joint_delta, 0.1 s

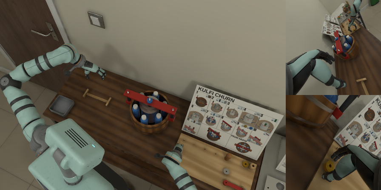R joints 44 65 -51 126 57 -83 89, 465 -209 29, 0 0 -100, 99 11 0, 47, tips 12 9 105, 18 68 105, 3 68 105. L joints 75 99 -49 107 144 -77 -3, 466 307 292, 1 -1 -100, -59 81 -1, 62, tips 12 -2 105, 18 -77 105, 4 -77 106. Torso joints 214. Base. Camera 64 -359 1352, 38 33 -86, 61 -79 -4

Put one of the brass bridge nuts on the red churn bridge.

R494496497497490504499496t501503500i500497500m500499500 L500500500500500500500501t500500500i500500500m500500500 B500500500
